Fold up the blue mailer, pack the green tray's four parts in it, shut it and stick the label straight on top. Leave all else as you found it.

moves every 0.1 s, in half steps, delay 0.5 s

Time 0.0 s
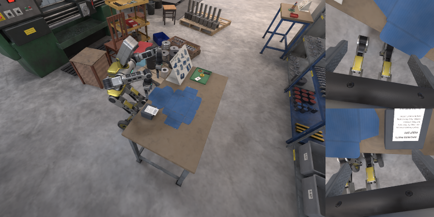C553 R474721459500600500479500402110e406673437 L496725532500600500479500402110e490699598

hold
B500500498
B499500492
B497500484
B496500477
R498500499 B495500469
B493500462
L499500497 B492500455
B491501449
B490501443
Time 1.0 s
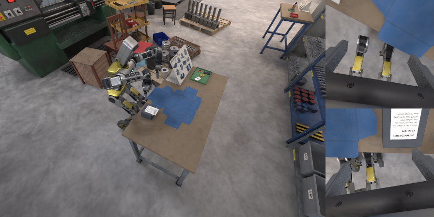C553 R472722457500600500476500403110e402673437 L495725530500600500477500403110e491699596

R498500499 B489501437
B489500432
B488501429
B487501425
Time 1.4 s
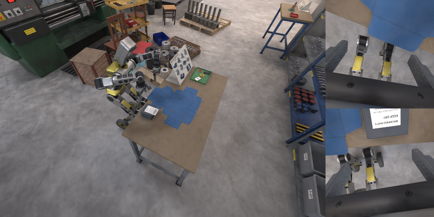C553 R458722450500600500466500406110e387673438 L489725519500600500466500406110e493699585

B487501422
L498500499 B487501420
B486501419
B486501418
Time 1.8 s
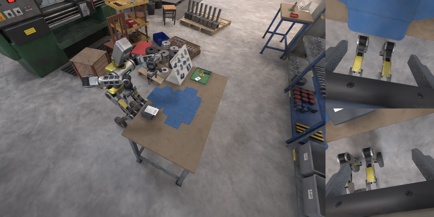C553 R434722441500600500448500414110e362673443 L478725503500600500448500414110e494699568

B486501418
B486501419
B486501421
B487501423
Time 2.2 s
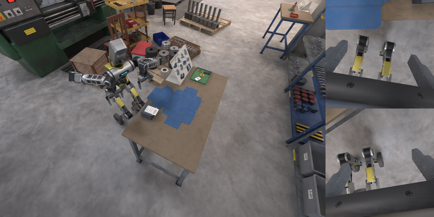C553 R398722437500600500427500431110e326673460 L457725485500600500427500431110e489699540

B488501426
B488501430
B489501434
B490500439
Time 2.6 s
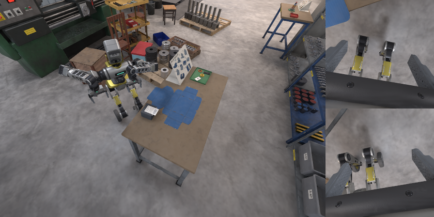C553 R369722441500600500414500449110e306673477 L437725475500600500414500449110e481699524

B491500445
B491500451
L502500501 B492501457
B494500464
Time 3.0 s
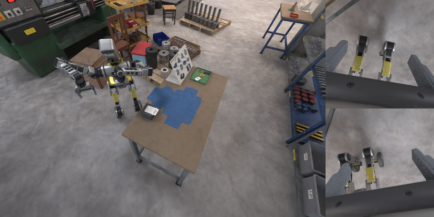C553 R340722452500600500405500470110e287673501 L414725469500600500405500470110e468699507

R503500499 L503500499 B496500472
B497500479
B497500487
R503498499 L502500501 B499500494
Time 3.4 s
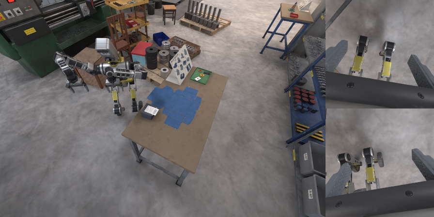C553 R320722464500600500401500487110e277673521 L396725469500600500401500487110e456699496

B504500496
R501500498 B511500493
B520500487
B529500481
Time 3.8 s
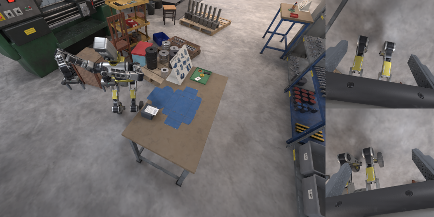C553 R311722472500600500400500496110e273673533 L387725469500600500400500496110e450699492

B537499476
R498502499 L499500497 B544499471
B550498467
L498500499 B556498463
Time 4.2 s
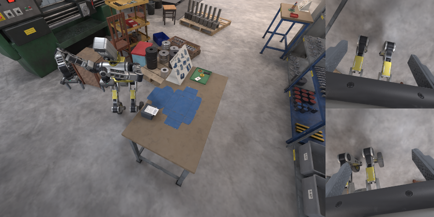C553 R309721472500600500400500498110e272673533 L386725468500600500400500498110e448699489

B560498460
B564498457
B567497455
B568497454
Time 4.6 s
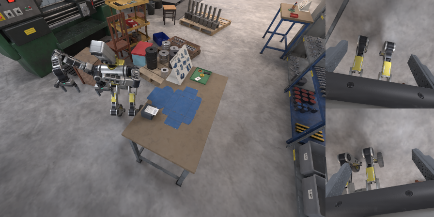C553 R302721461500600500400500505110e270673525 L378725452500600500400500505110e442699468

B568497454
B568497455
B567497456
B564497458
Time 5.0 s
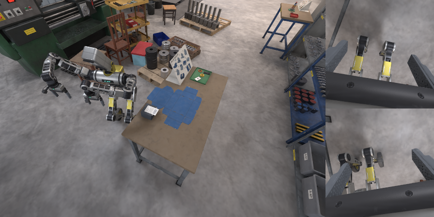C553 R289721445500600500401500517110e265673512 L363725426500600500401500517110e429699435

B559498461
B554498464
B549499467
B543499471
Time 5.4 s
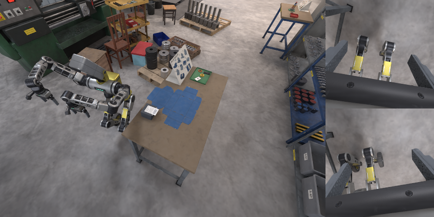C553 R271721428500600500405500531110e256673498 L342725399500600500405500531110e408699398

B535499477
B527499482
R502498501 L502500501 B519500487
B510500493
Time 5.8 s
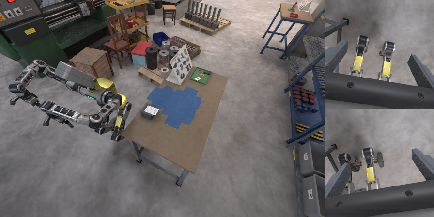C553 R253722415500600500409500542110e248673487 L320725378500600500409500542110e386699369

hold
hold
hold
hold
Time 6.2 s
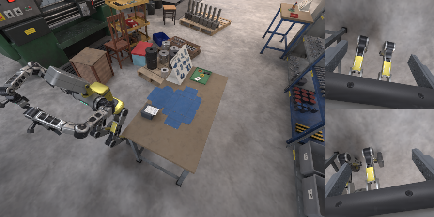C553 R242722409500600500413500549110e242673481 L306725367500600500413500549110e370699353

hold
hold
L499500502
L498502506504498502500
